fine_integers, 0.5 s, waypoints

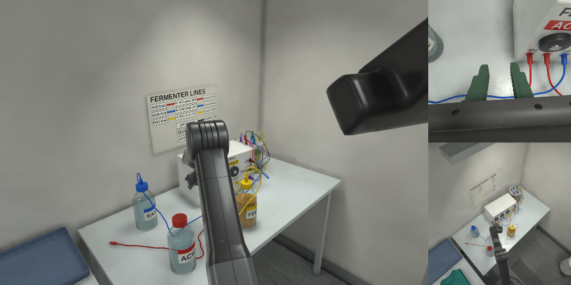R 702 -388 955, 63 -15 -76, -6 -99 14, 29. Base. Camera -147 254 1537, 69 -64 -33, -68 -73 -3
70163,-38837,95538,28142,-216,10151,2937,0,0,0

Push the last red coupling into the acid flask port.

70022,-24687,101993,29368,1941,9942,2938,-8,5,0
